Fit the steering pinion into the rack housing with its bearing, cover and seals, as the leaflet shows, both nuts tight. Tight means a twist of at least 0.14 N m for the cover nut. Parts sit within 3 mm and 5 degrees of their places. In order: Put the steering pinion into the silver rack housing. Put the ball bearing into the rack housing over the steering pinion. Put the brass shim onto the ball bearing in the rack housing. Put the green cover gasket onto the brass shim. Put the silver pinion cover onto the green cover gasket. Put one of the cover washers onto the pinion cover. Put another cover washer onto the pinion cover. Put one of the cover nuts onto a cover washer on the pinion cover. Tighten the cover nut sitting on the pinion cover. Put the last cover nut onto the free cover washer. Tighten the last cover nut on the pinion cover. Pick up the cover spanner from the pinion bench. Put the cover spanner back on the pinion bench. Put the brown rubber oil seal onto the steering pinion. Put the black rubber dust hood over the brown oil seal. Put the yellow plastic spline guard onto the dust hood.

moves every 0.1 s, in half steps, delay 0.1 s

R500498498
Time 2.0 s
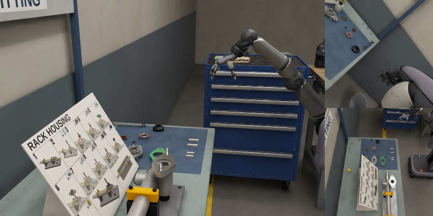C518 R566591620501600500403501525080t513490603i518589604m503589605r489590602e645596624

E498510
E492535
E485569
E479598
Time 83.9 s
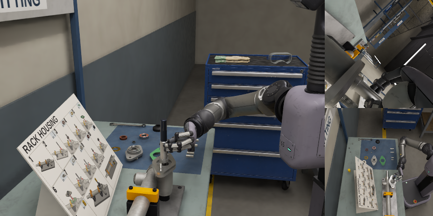C518 R502602464409504460540489409014t514522604i520548605m507550606r492536547e559610572

R502508498
R502508498
hold
R502502500
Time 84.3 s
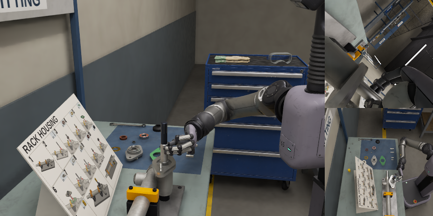C518 R502604464409504460540490409013t514522604i521548605m507550606r492536547e560612571

hold
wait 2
R502498498500500500500t499522492i497489495m498490495
Rt499508499i499496499m499496499
Rt500499500i500501500m500501500
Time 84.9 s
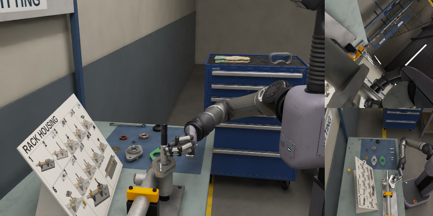C518 R502604464409504460540490409014t514522604i520548605m507550606r492536547e560613571

Rt500498500i501502500m500502500
Rt500498500i500503500m500503500
Rt500497500i500504500m501504500
Rt499490500i500514500m500514499r500499504
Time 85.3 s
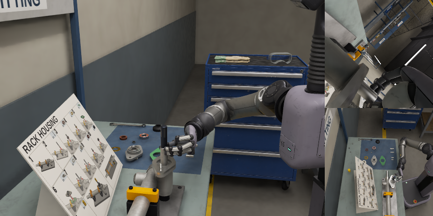C518 R502604464409504460540490409019t514519604i521551605m507552606r492536547e560613571

Rt499490500i500515500m499514499
Rt499494500r500499504
Rt500499500m498504500r500499505
Rt500502500
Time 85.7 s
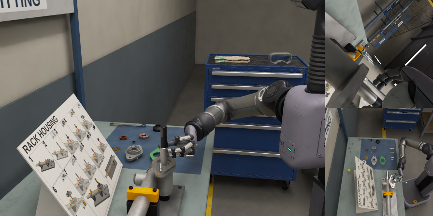C518 R502604464409504460540490409042t513510605i521565605m507566605r492535550e560612571

Rr500499504
Ri499500500
hold
hold
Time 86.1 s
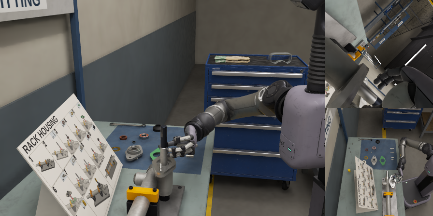C518 R502604464409504460540490409042t513512604i520567605m505567605r492534555e560612571

R502498502503496497500t500499500m500501500
R505494505507492494500t500498500i500502500m500502500
R507490511511486493500
R507488515512484491500m500501500e496410528
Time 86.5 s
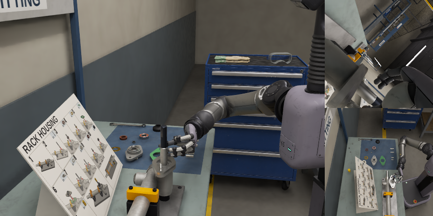C518 R503604465410507457543492410044t513511604i520567605m505568605r492533556e559609573

R505488513511488493500e502440518
hold
Re504514499
R500500498e505530495
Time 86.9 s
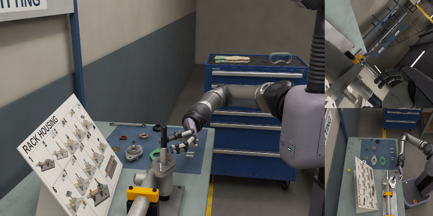C518 R504602467413512452548495412045t513510604i520568605m505568605r492533556e559598576

R502500498t500498500i500501500m500501500e505528495
R503494505507494494500e503484505
R507488513512486491500t500499500
R503482522515484486500t500499500i500502500m500502500e506436517
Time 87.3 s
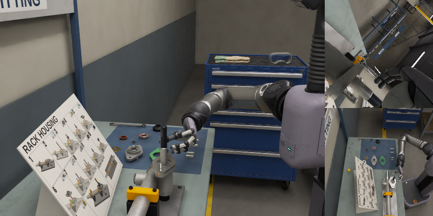C518 R504602467415515450550496414047t513509605i520569605m505569605r492533556e560601576

R500480529516486482500t500499500
R495478534517494476500t500498500
R486480538516502472500m500501500
R479480542516510472500i500501500m500501500
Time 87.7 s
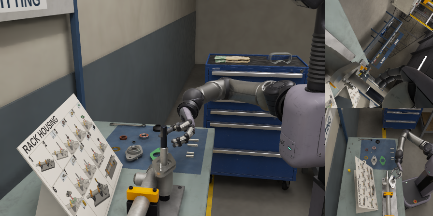C518 R504599473421531447555499417050t513508605i520571605m505571605r492533556e561592578

R475482545516516470500
R473484545518520469500t500499500i500501500m500501500
R471486544518520469500
R470486542516520470500t500499500i500501500m500501500
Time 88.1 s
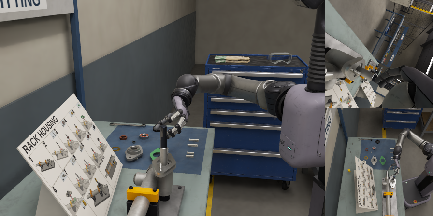C518 R499597482424551459547498412052t513507605i520572605m506572605r492534556e562588579

R469484542515520468500
R470484542513520468500t500499500i500501500m500501500
R473488543514520470500
R479492542510522471500t500499500i500501500m500501500
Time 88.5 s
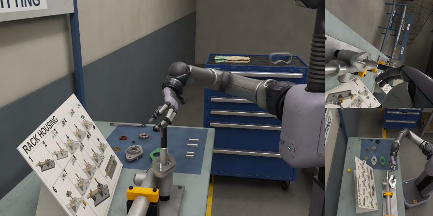C518 R494595491432568473535498406053t513506605i520572605m506572605r492534556e559585577

R483498541506526474500e498498498
R488502538499528476500t500499500i500501500m500501500
R490506537495530477500
R492506537493530477500t500499500i500501500m500501500
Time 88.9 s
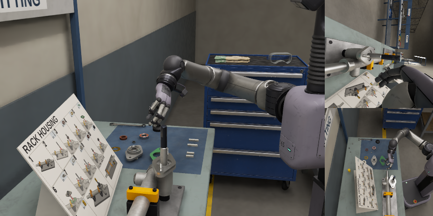C518 R491595499441579485519495402055t513506605i520573605m506573605r492534556e558584577

R494510538491532479500
R494510538491532479500t500499500i500501500m500501500
R494510538491532479500
R492510537491532479500t500499500i500501500m500501500
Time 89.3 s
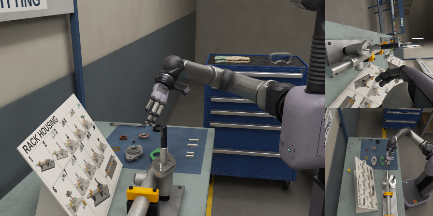C518 R490597506450586491498489401056t513505605i520574605m506574605r492534556e561583579

R491510535491532479500t500499500
R493510534491532477500t500499500
R495510534491532477500t500499500
R494510536491532479500t500499500i500501500m500501500
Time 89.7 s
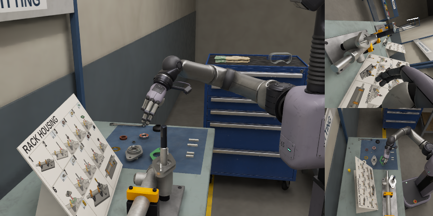C518 R489599513461592495476485404058t513504605i520575605m506575605r492534556e564583581

R494510538491532479500
R493512541491532479500t500499500i500501500
R493512541491532477500
R493512541491532477500t500499500i500501500m500501500
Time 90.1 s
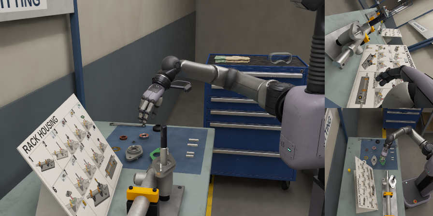C518 R488601520473596496455484412059t513503605i520576605m506576605r492534556e567583582

R493510541491532479500t500499500
R492508539491532479500t500499500
R492508539491532479500
R492508539491532479500t500499500i500501500m500501500
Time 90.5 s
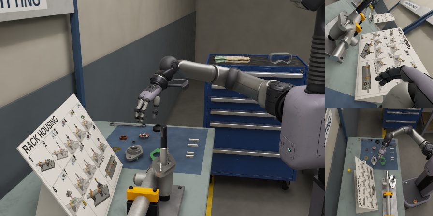C518 R486603528486599494436486424061t513502605i520576605m506576605r492534556e569583583

R492510539491532479500
R494510536491532477500t500499500
R494510536491532477500
R494510538491532479500t500499500i500501500m500501500
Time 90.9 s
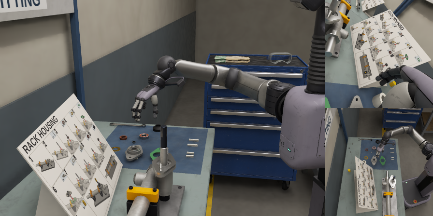C518 R485605535498599490421492440063t512502605i520577605m506577605r492534556e569583583

R493514543490532482500
R494518546488532484500t500499500
R495522550487532489500
R497524552486534493500t500499500i500501500m500501500
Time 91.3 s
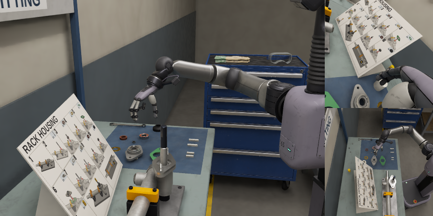C518 R484608543507598482410498457064t512501605i520578605m506578605r492533556e570583583

R496526556485536497500
R499530558484536500500
R499532558484536500500
R499534558484536500500t500499500m500501500
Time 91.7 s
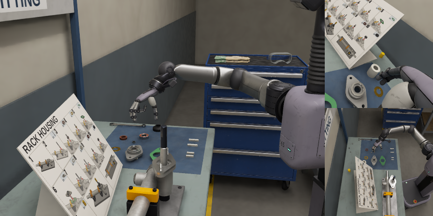C518 R483613553504596471402497479066t512500605i520579605m506579605r492533556e576584585

R499534558484536502500
R496534556484536502500i500501500
R498536556484536500500
R496534554484536500500i500501500
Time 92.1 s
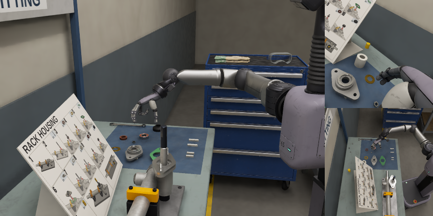C518 R482620564496592461400496502067t512499605i520579605m506579605r492534556e581585587

R496534554484536502500
R496532554486536501500t500499500m500501500
R495530552486534501500e509494502
R497528548485532499500
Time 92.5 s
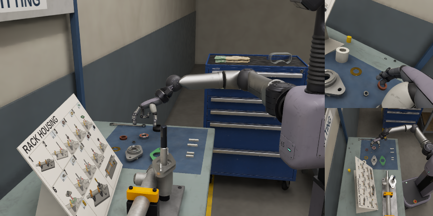C518 R480626574486588454403497525068t512498605i520580605m506580605r492534556e585585587

R499524541487528499500
R500520535490522500500i500501500
R500514527492516502500
R500510518496512501500
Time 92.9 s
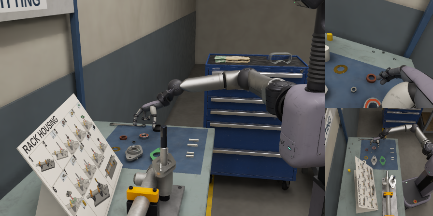C518 R480630582478584450408500540069t512498605i520580605m506580605r492534556e586585587

R500504508
hold
hold
hold
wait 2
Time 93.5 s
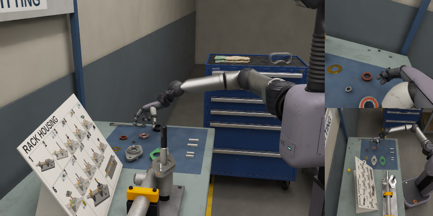C518 R479631584476583450410500544070t512498605i520581605m506580605r492534556e586585587

R499498496
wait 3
R500498498
Rt501498500i498503500m499490499
Rt500495499i495506499m498467485
Rt500493499i494507499m499461469
Rt500494499i495505499m501470461
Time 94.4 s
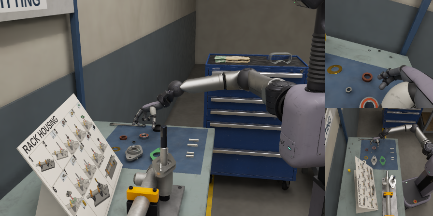C518 R479631583476583450410500544063t513495604i517585605m504557597r492534556e585585587

Rt500496499
hold
Rm500500496
hold
